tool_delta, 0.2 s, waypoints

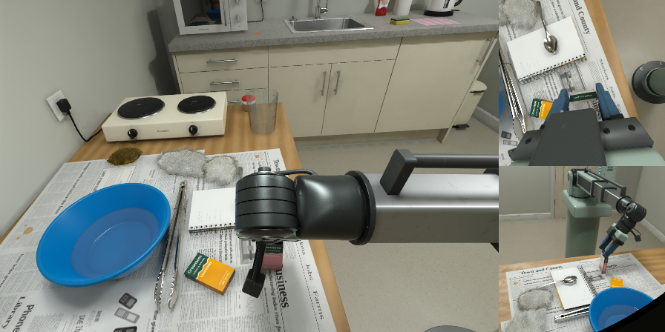R 17 404 297, 5 87 49, 100 0 -10, 52. Camera 521, -3 63 78, 100 5 0

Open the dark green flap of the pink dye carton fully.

R503500503500482500498
